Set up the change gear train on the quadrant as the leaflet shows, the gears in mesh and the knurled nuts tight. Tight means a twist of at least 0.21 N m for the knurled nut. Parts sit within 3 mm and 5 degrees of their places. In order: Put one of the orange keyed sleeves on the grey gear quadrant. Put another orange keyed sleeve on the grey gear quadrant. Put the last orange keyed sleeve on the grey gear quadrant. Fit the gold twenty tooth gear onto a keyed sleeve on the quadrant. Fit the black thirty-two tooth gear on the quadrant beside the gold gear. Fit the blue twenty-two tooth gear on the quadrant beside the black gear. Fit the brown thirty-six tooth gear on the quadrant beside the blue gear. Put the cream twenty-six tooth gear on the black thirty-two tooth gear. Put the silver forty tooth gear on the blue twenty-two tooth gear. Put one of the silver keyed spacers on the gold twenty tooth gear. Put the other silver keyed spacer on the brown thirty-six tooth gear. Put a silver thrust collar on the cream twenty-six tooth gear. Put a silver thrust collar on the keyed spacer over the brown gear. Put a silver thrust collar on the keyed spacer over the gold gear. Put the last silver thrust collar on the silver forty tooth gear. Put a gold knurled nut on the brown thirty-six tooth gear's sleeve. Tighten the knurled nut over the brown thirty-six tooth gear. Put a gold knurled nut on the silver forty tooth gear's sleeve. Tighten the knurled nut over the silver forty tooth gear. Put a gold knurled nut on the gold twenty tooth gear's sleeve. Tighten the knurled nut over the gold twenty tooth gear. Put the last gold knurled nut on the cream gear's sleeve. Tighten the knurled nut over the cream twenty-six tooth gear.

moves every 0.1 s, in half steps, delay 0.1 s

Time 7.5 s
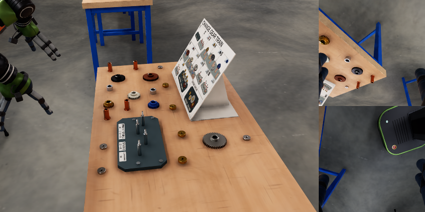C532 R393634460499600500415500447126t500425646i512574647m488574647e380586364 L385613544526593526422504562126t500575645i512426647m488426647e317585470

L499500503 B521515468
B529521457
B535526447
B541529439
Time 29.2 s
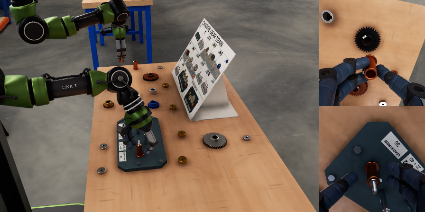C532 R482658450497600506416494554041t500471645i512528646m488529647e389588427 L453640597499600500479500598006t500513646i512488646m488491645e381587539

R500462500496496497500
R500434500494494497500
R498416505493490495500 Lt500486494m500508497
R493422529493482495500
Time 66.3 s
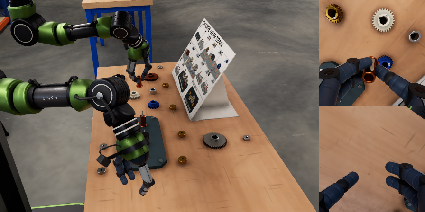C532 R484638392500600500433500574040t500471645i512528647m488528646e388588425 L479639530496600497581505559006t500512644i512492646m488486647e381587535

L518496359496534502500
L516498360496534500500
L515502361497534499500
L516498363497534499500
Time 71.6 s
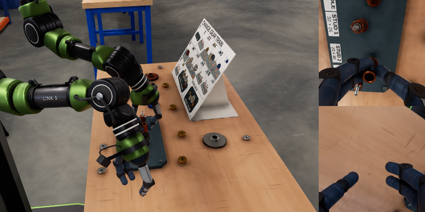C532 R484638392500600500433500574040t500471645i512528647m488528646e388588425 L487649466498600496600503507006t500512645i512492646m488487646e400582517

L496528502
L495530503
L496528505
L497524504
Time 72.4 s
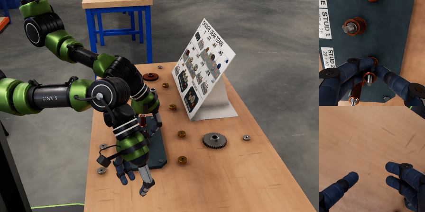C532 R484638392500600500433500574040t500471645i512528647m488528646e388588425 L487657465498600496600502507005t500512645i512493646m488487646e401582516

L497504504
hold
hold
L497502504
L497504504
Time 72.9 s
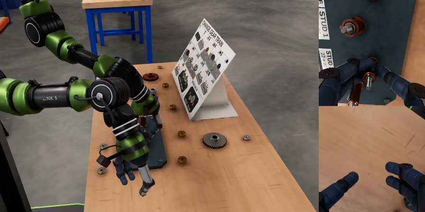C532 R484638392500600500433500574040t500471645i512528647m488528646e388588425 L487658466498600496600502507005t500512645i512493646m488487646e402582516

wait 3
L496502502t500494498i500503500m500509497
Lt500499500i500500501m500501500
Lt500502500i500499500m500499500
Lt500503500i500497500m500497500
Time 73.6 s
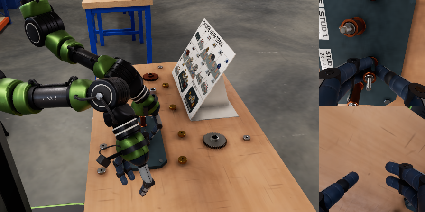C532 R484638392500600500433500574040t500471645i512528647m488528646e388588425 L487658466498600496600502507007t500513645i512492646m488485647e402582516

Lt500504499i500496499m500496499
Lt500508500i500488500m500492500
L498498501t500513500i500482500m500486500
Li500484501m500490500
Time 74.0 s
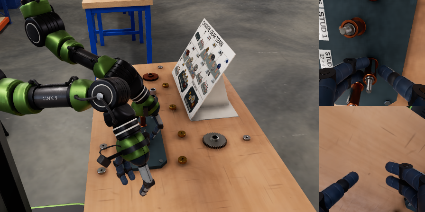C532 R484638392500600500433500574040t500471645i512528647m488528646e388588425 L487659466498600496600502507020t500520645i512485646m488480646e402582516

hold
Lm500499500
hold
hold
L499480503502498499500
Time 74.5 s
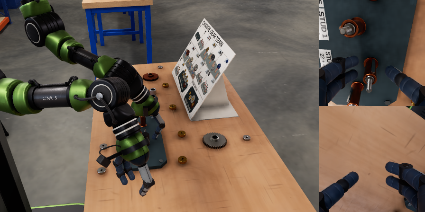C532 R484638392500600500433500574040t500471645i512528647m488528646e388588425 L487659466498600496600502507039t500529645i512472646m488472647e402582516

L499460503504496498500
L497426504505492497500
L492406506508488498500
L482414521506478499500
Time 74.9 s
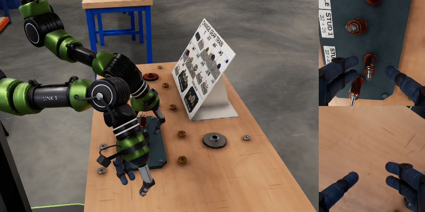C532 R484638392500600500433500574040t500471645i512528647m488528646e388588425 L487652466499600498599501510039t500529645i512472647m488472647e401582516

L470438541504468500500
L461466559503458501500
L457486568502454499500
L454496572500452500500
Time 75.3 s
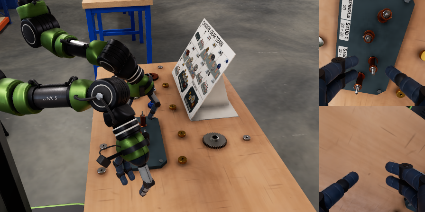C532 R484638392500600500433500574040t500471645i512528647m488528646e388588425 L483642472499600500596501527039t500529645i512472647m488472647e397584519

L452500573500452500500
L452500573500452500500
L453500574503454501500
L453500574501454502500
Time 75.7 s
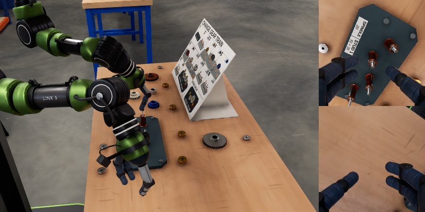C532 R484638392500600500433500574040t500471645i512528647m488528646e388588425 L476642483500600499586500551039t500529645i512472647m488472647e390586524

L453502577501454502500
L454502576500452500500
L454502576502452499500
L453502574502452499500
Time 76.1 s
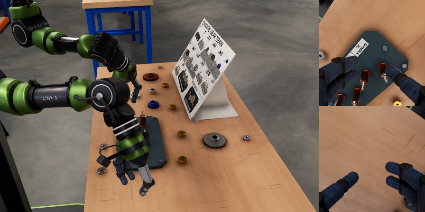C532 R484638392500600500433500574040t500471645i512528647m488528646e388588425 L469643495500600499570501571039t500529645i512472647m488472647e384587529

L450502576501452502500
L450506576501452502500
L450510576501452502500
L450518576500454500500
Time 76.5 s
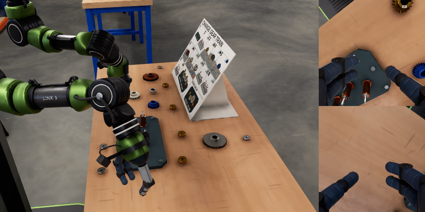C532 R484638392500600500433500574040t500471645i512528647m488528646e388588425 L461643507500600499549501587039t500529645i512472647m488472647e378588534

L448524577500454500500
L446534581500454500500
L446540581503454501500
L448542573503456501500
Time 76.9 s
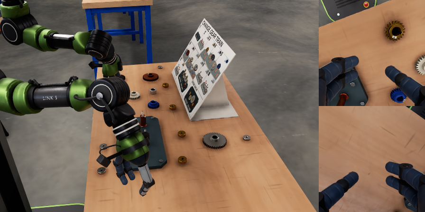C532 R484638392500600500433500574040t500471645i512528647m488528646e388588425 L454647520500600499525501597039t500529645i512472647m488472647e371588537

L454540563503462501500
L463534549500470500500
L471526540500478500500
L479518529500484500500
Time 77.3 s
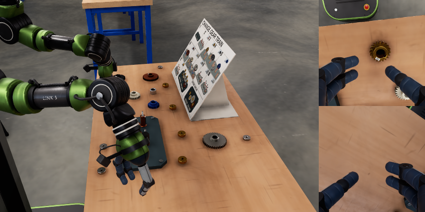C532 R484638392500600500433500574040t500471645i512528647m488528646e388588425 L447654529499600499505501600039t500529645i512472647m488472647e365587539

L484512522
hold
hold
hold
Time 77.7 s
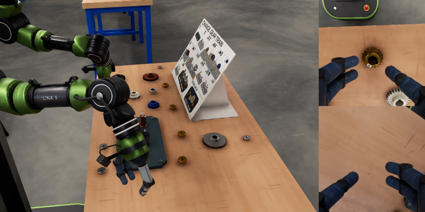C532 R484638392500600500433500574040t500471645i512528647m488528646e388588425 L445656533499600499500501600039t500529645i512472647m488472647e363587539

L498500501
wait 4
L497500499
hold
hold
hold
L500502500t500509500i500491500m500491500
L500506500t500511500i500490500m500490500
L500514500i500491500
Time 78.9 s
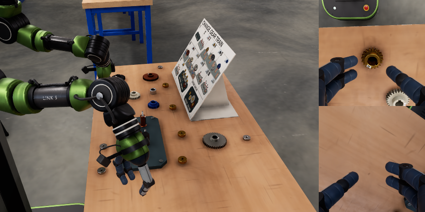C532 R484638392500600500433500574040t500471645i512528647m488528646e388588425 L445656533499600499500501600047t500533645i512469647m488468647e363587539

L497520499
L496526502
L499530503
L499534503
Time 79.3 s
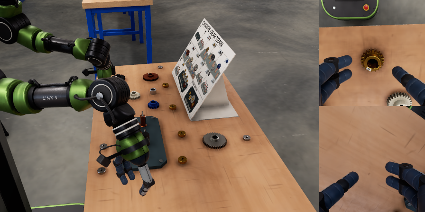C532 R484638392500600500433500574040t500471645i512528647m488528646e388588425 L445659533499600499500501600060t500539645i512462647m488462647e363587539

L498534501
L497530499
L495524498
L495518498
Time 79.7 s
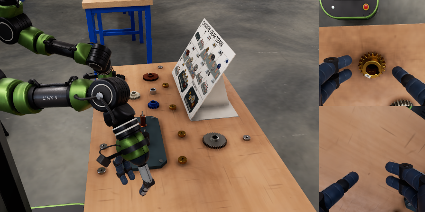C532 R484638392500600500433500574040t500471645i512528647m488528646e388588425 L445665533499600499500501600060t500539645i512462647m488462647e365587538

L497514499
hold
hold
hold
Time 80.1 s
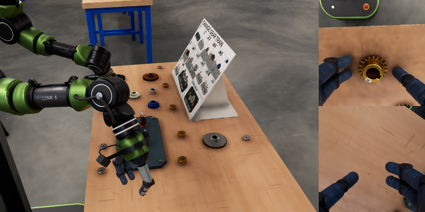C532 R484638392500600500433500574040t500471645i512528647m488528646e388588425 L445666532500600499500501600060t500539645i512463646m488463646e365587538

hold
L499506503t500500501
L499508503m500498501
Li500499501
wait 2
L499510503500498500500t500495500i500505500m500505500
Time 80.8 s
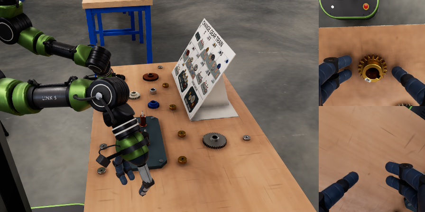C532 R483638392500600500433500574040t500471645i512528647m488528646e388588425 L445666533500600499500501600060t500539646i512462647m488462647e365587538

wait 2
Lt500495500i500505500m500505500
Lt500495500i500505500m500505500
Lt500499500
Li500505500m500505500
Li500505500m500505500
